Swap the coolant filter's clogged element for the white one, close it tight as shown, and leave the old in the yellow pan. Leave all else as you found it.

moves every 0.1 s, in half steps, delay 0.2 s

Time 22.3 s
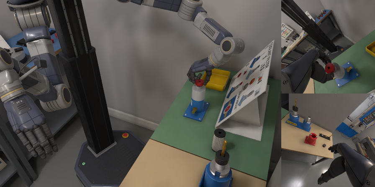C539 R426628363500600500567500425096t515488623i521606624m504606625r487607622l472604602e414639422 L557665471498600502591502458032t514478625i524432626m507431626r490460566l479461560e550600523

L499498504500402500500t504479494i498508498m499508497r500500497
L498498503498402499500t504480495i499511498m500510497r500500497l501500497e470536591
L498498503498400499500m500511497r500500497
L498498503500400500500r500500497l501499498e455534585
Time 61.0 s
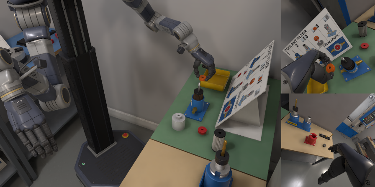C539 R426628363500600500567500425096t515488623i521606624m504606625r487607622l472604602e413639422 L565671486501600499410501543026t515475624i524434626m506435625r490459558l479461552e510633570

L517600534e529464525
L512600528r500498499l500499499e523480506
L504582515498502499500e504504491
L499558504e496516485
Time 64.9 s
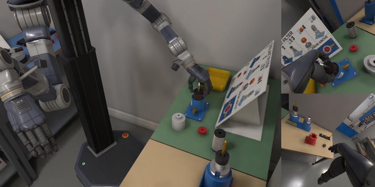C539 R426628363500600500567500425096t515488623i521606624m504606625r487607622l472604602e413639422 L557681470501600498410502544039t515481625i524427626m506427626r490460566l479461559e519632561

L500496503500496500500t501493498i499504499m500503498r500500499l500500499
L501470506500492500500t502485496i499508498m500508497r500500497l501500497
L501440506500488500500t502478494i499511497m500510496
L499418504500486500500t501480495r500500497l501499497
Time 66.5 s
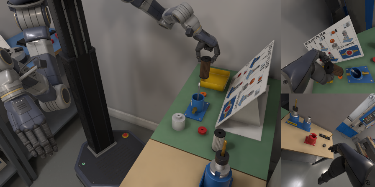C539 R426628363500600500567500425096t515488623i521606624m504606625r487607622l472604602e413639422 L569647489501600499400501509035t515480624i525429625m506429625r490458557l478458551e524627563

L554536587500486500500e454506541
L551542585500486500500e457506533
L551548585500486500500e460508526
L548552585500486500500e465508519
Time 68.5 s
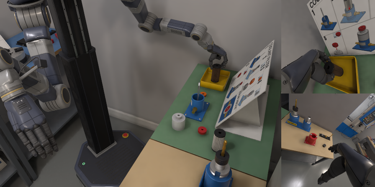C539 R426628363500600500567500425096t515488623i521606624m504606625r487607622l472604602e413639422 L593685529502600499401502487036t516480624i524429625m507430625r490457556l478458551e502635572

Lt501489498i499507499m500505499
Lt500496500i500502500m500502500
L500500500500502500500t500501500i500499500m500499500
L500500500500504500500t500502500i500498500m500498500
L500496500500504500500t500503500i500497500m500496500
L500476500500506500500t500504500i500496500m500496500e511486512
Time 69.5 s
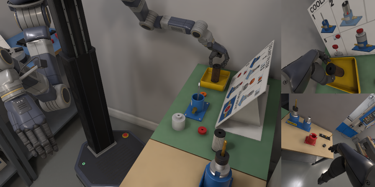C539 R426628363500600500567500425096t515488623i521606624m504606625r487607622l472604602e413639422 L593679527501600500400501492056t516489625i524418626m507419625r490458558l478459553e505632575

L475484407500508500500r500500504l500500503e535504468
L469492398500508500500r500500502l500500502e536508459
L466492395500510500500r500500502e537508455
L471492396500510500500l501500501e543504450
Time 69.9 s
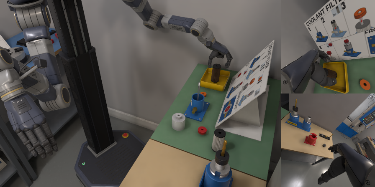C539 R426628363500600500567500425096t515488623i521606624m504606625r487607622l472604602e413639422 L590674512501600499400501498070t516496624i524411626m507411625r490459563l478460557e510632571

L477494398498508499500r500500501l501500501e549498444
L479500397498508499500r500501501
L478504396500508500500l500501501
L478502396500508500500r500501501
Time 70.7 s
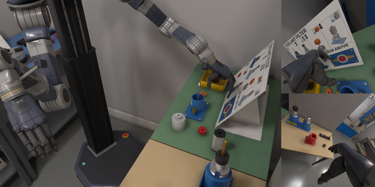C539 R426628363500600500567500425096t515488623i521606624m504606625r487607622l472604602e413639422 L579673465501600499401501511071t516496624i524411626m507411625r490460566l478461559e529631544

L475504397498508499500e518478412
L473506396498508499500e509476411
L472508397498510499500e501476408
L474510401498510499500e493476409
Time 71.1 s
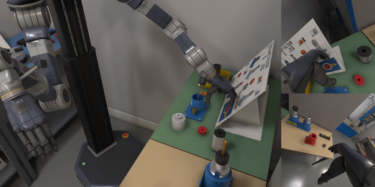C539 R426628363500600500567500425096t515488623i521606624m504606625r487607622l472604602e413639422 L574675441501600500402501517071t516496624i524411626m507411625r490460566l478461559e535627525

L477514408498508499500t499500500e486474412
L480516425497506500500
L486514444497504500500
L494508471
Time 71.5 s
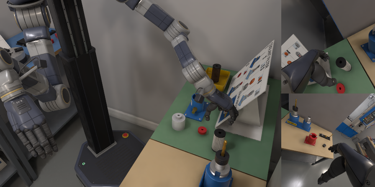C539 R426628363500600500567500425096t515488623i521606624m504606625r487607622l472604602e413639422 L568678416501600499403501525071t515496624i524411626m507411625r490460566l478461559e533620501

L497504493500502500500
L500502503
hold
hold
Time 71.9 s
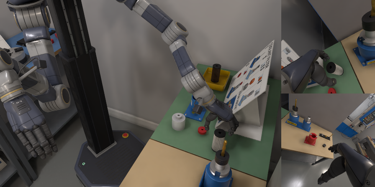C539 R426628363500600500567500425096t515488623i521606624m504606625r487607622l472604602e413639422 L567680410501600499404501526071t515497624i524411626m507411625r490460566l478461559e531619497

hold
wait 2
L499498504
hold
hold
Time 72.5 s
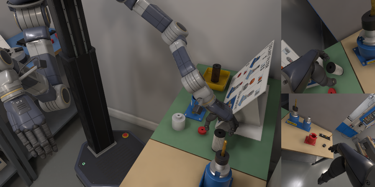C539 R426628363500600500567500425096t515488623i521606624m504606625r487607622l472604602e413639422 L567680410501600499404501527071t515497624i524411626m507411625r490460566l478461559e531619497

hold
L508522503t500492500i500507500m500508500
L513540502t500488500i500511500m500512500
L510528502t500489500i500511500m500512500
L503508502498502499500t500489500i500511500m500512500
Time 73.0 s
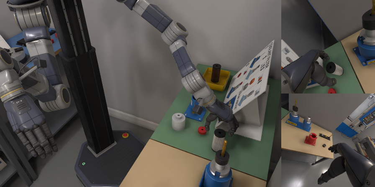C539 R426628363500600500567500425096t515488623i521606624m504606625r487607622l472604602e413639422 L568684411501600499404501527062t515492625i524415626m507415625r490460566l478461559e530620496

L498500503498504499500t500490500i500512500m500511500
L498498506500504500500t500490500i500506500m500505500
Lt500501500m500501500
L499492504500502500500t501493498i499505498m500504498r500500499l501500499
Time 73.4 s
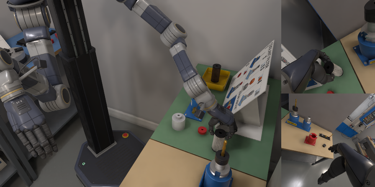C539 R426628363500600500567500425096t515488623i521606624m504606625r487607622l472604602e413639422 L569686411501600499404501528038t515481625i524427626m507428626r490460566l478461559e530620496

L499470509500504500500t502484496i499509498m499508497r500500497l501499497
L498444520500506500500t502478494i499510497m499510496
L494426543500506500500t502479495i499510498r500500497l501500497e531498554
L491422565500506500500t502478495i498513497m500511497r500500497l500500498e532500569
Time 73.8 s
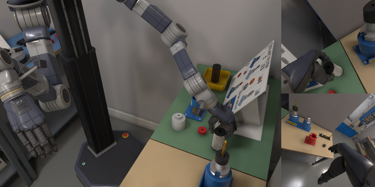C539 R426628363500600500567500425096t515488623i521606624m504606625r487607622l472604602e413639422 L569684411501600499405501530036t515481624i524429625m506430625r490460565l479461558e531620498

L490424576500506500500t502479495l500500498e525506576
L487428581500506500500r500500497l500499498e519506574
L488434580502506501500
L487438577502506501500m500510497r500499497l500499498
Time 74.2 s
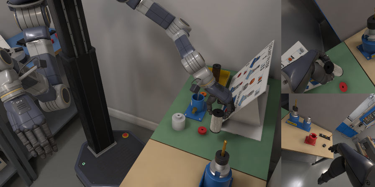C539 R426628363500600500567500425096t515488623i521606624m504606625r487607622l472604602e413639422 L567665426502600498406502535035t515480624i524429625m506431625r490460561l479460555e538622518

L486440578502506501500
L486442583502506501500e503500566
L482444588502506501500t501478495r500499499l500499499e499498568
L481448589502506501500e494498567
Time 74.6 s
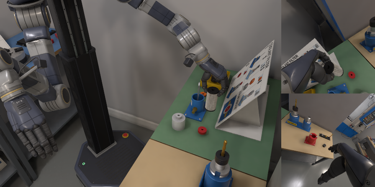C539 R426628363500600500567500425096t515488623i521606624m504606625r487607622l472604602e413639422 L564653441502600498408502539035t515480624i524429625m506431625r490459558l478459552e538623529

L485456587502506501500e490500566
L488464582502506501500r500499499l500500499e485502563
L491486565e478508553
L493506544502502501500e475512539
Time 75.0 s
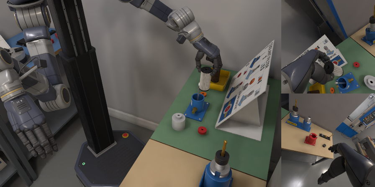C539 R426628363500600500567500425096t515488623i521606624m504606625r487607622l472604602e413639422 L560641462502600498410502544035t514480624i524429625m506431625r490458557l478458551e536623548

L494512523e483510520
L496508509e494504508
hold
hold
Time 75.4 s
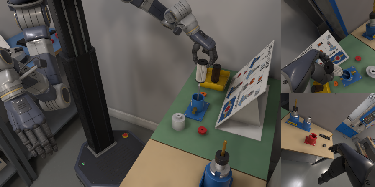C539 R426628363500600500567500425096t515488623i521606624m504606625r487607622l472604602e413639422 L559641470501600499411502545035t514480624i524429625m506431625r490458556l478458551e531625554

hold
L495500504
L490502503
L489504505
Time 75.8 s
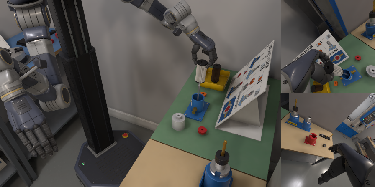C539 R426628363500600500567500425096t515488623i521606624m504606625r487607622l472604602e413639422 L558642471501600499411501545035t514480624i524429625m506431625r490458556l478458551e531625554

L492506504
L496508502
L497510500
L499510502
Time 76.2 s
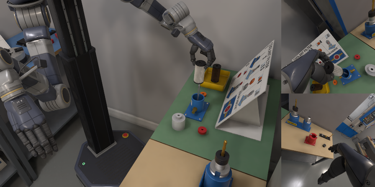C539 R426628363500600500567500425096t515488623i521606624m504606625r487607622l472604602e413639422 L557643471501600499411501545035t514480624i524429625m506431625r490458556l478458551e530626555

L499512502
L499498502
hold
hold
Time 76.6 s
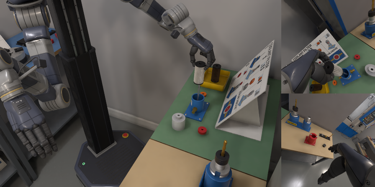C539 R425628363500600500567500425096t515488623i521606624m504606625r487607622l472604602e413639422 L557644471501600499411501545035t514480624i524430625m506431625r490458556l478458551e529627555

hold
hold
hold
L497492500
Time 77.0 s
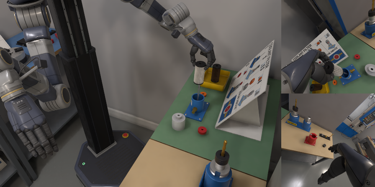C539 R426628363500600500567500425096t515488623i521606624m504606625r487607622l472604602e413639422 L557644471501600499411501545035t514480624i524430625m506431625r490458556l478458551e529627555

L497488500
L497490500
hold
L499498502
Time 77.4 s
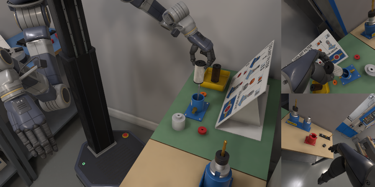C539 R426628363500600500567500425096t515488623i521606624m504606625r487607622l472604602e413639422 L557642471501600499411501545035t514480624i524430625m506431625r490458556l478458551e530626554

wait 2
L502498501
L506500499
L504504501
L499508502
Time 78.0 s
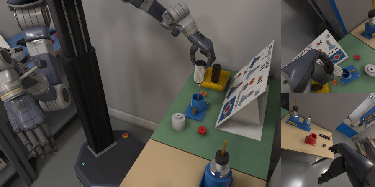C539 R426628363500600500567500425096t515488623i521606624m504606625r487607622l472604602e413639422 L557642471501600499411501545035t514480624i524430625m506431625r490458556l478458551e530626554

L496510502
L496508502
L499508502
L499510502
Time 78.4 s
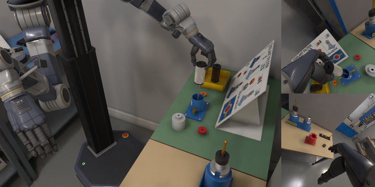C539 R426628363500600500567500425096t515488623i521606624m504606625r487607622l472604602e413639422 L558644470501600499411501545035t514480624i524430625m506431625r490458556l478458551e529627554

hold
hold
hold
L498528503
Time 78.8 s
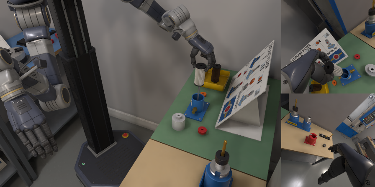C539 R426628363500600500567500425096t515488623i521606624m504606625r487607622l472604602e413639422 L558646470501600499411501545035t514480624i524430625m506431625r490458556l478458551e528628555

L499560502e468522514
L496578499e461526517
L494586498e456528513
L496590499e458526512
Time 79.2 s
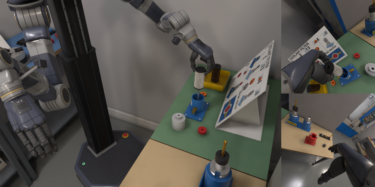C539 R426628363500600500567500425096t515488623i521606624m504606625r487607622l472604602e413639422 L558655470501600499411501545035t514480624i524430625m506431625r490458556l478458551e522632557

L497586500t503478495r499499499e464520509
L496574502e471516506
L496556502e479512505
L496530502
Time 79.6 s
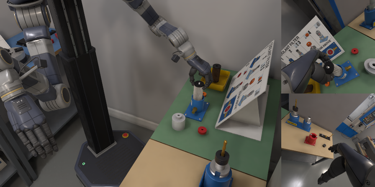C539 R426628363500600500567500425096t515488623i521606624m504606625r487607622l472604602e413639422 L558674470501600499411501545035t514480624i524430625m506431625r490457556l478458551e514637559

hold
L497500500
hold
Lt502483496i499509498m500508497
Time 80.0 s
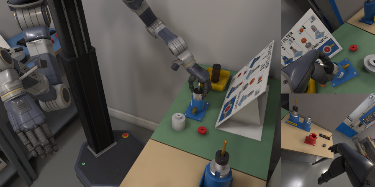C539 R426628363500600500567500425096t515488623i521606624m504606625r487607622l472604602e413639422 L558680471501600499411502545035t514480624i524429625m506431625r490457556l478458551e513637559

Lt501494499i500503499m500503499
L498498503500498500500t500501500i500499500m500499500
Lt500502500i500498500m500498500
L498494503500496500500t500503500i500497500m500497500
L499472502500492500500t500504500i500496500m500496500
L499454502500488500500t501510500i500489500m500487500r500502504l501501504
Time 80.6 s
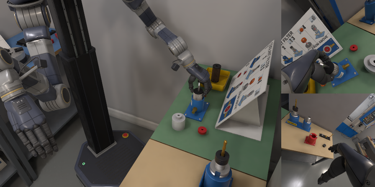C539 R426628363500600500567500425096t515488623i521606624m504606625r487607622l472604602e413639422 L557680471501600499410501544039t514482624i524427625m506429625r490457556l478458551e512638559

L505464513500486500500t501507500m500489500r500501504l500501503
L512488528500488500500i500494500m500493500r500502507l501502505
L521520547500488500500r500501504l500501503
L528544561500486500500r500500503e469498537
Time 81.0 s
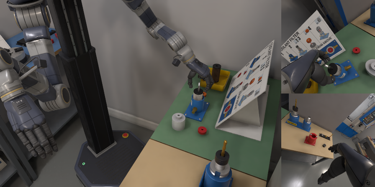C539 R426628363500600500567500425096t515488623i521606624m504606625r487607622l472604602e413639422 L558673472501600499407501536059t515490624i524417626m506416626r490458559l478459554e512638558

L530556568500486500500r500500502l500500502
L533560567500488500500r500500502
L533566565500488500500r500500502l501500502e486488534
L531570564500488500500r500500502e515470538
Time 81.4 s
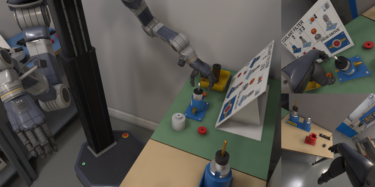C539 R426628363500600500567500425096t515488623i521606624m504606625r487607622l472604602e413639422 L565683486501600499403501526060t515491624i524416626m506416626r490459564l478461557e505638566

L523566551500490500500l501500501e530464531
L515556535500492500500l500500501e530472516
L506534516e518488505
L499512504e506498499
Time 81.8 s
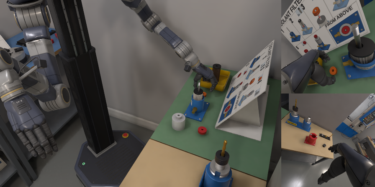C539 R426628363500600500567500425096t515488623i521606624m504606625r487607622l472604602e413639422 L571699498501600499402501518060t515491624i524416626m506416626r490459566l479461559e509631572

L497502498e501500498
Le501500498
hold
hold
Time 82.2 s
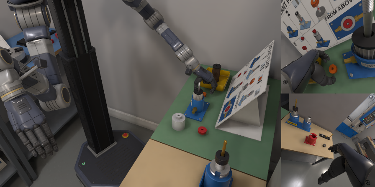C539 R426628363500600500567500425096t515488623i521606624m504606625r487607622l472604602e413639422 L571702499501600499402501517060t515491624i524416626m506416626r490459566l478461559e510631572

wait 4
L496512499t500491500i500508500m500509500
L496524499t500487500i500512500m500512500
L497516498t500488500i500512500m500513500
L500504500498502499500t500490500i500513500m500513500
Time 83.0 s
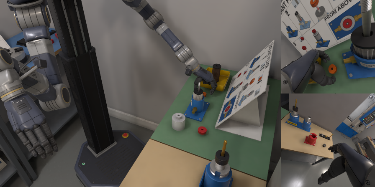C539 R426628363500600500567500425096t515488623i521606624m504606625r487607622l472604602e413639422 L571704498501600499402501517050t515486624i524421626m506421626r490459566l478461559e509632571

L499500502498504499500t500491500i500511500m500511500
L498500503501504498500t500491500i499507500m500506500
L499500502t500498499i499502499m500503498
L500494503500504500500t501491497i499504498m500505497r500500498l501500498
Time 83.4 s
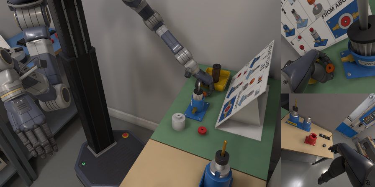C539 R426628363500600500567500425096t515488623i521606624m504606625r487607622l472604602e413639422 L571705498501600499402501519027t515477625i524435626m506434627r490459566l478461559e509632571

L499466502500508500500t501484495i499507497m500508496r500500497
L494432501500510500500t501482495i499507498l501500497
L492408494500512500500t501482496i499508498m499509497r500500497e528456530
L490396486500512500500t501483496m499510497r500500497l501500498e537452524
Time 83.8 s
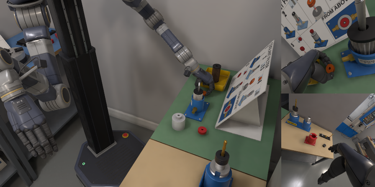C539 R426628363500600500567500425096t515488623i521606624m504606625r487607622l472604602e413639422 L571702498502600499403502523026t515476624i524435625m507434625r490459564l479461558e510630573

L486396475499512502500l501499498e538458512
L483402466499512502500r500500497l500500498e539466500
L477410452500514500500
L470418442500514500500r500499497l500500498
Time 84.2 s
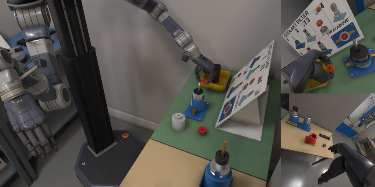C539 R426628363500600500567500425096t515488623i521606624m504606625r487607622l472604602e413639422 L569681495501600499405502531026t515475624i524435625m506434626r490459561l479460555e517621578

L465430431500512500500
L461442424500510500500e558492438
L464468433500510500500r500499498l500499499
L473494452500508500500
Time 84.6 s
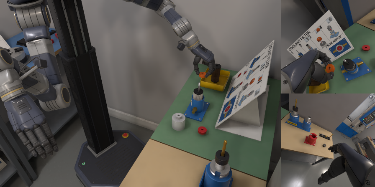C539 R426628363500600500567500425096t515488623i521606624m504606625r487607622l472604602e413639422 L562661480501600499409502542026t515475624i524435625m506434626r490459558l479460553e530616569

L486508475
L496510492r500499499l500499499
L498510499
hold
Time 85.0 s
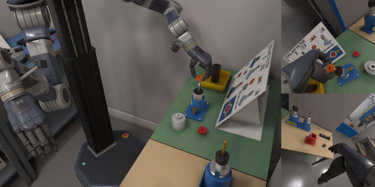C539 R426628363500600500567500425096t515488623i521606624m504606625r487607622l472604602e413639422 L557660471501600499411501545026t515475624i524435625m506434626r490458556l478459552e533618562

L499502502
hold
L499500502
hold
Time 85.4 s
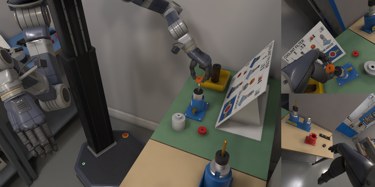C539 R426628363500600500567500425096t515488623i521606624m504606625r487607622l472604602e413639422 L557661470501600499411502545026t515475624i524435625m506434626r490457556l478458551e533618562

hold
L500500500
L501502498
L500506500
L497510500
L497510500
